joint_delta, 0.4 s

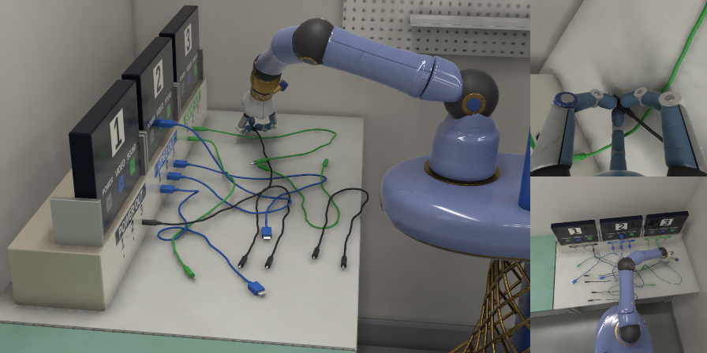R joints -1 70 -57 85 69 29 172, 567 -409 825, 22 -49 -84, -35 77 -54, 9, tips 0 -12 130, 12 5 132, -12 6 132. Torso joints 523. Base. Camera 300 1646 1645, 10 -90 -42, -99 -12 1

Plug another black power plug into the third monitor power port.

R497494493502493507504491t500504498i490497494m509496494 B500500500
